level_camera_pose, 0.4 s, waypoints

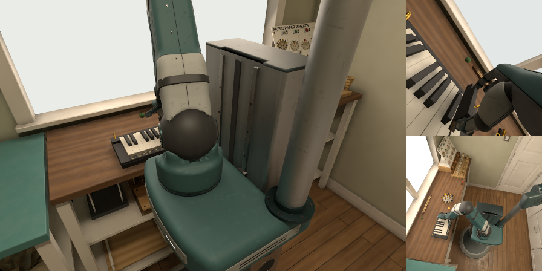R -161 477 872, 15 96 24, -52 -14 85, 45, tips 14 6 124, 15 88 125, 6 45 63. Base. Camera 574, 0 54 84, 100 0 0
R460619468515596524448486585045t500500500i500500500m500500500 B500500500

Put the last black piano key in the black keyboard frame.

R463622471516596525451486586030t502509500i501492500
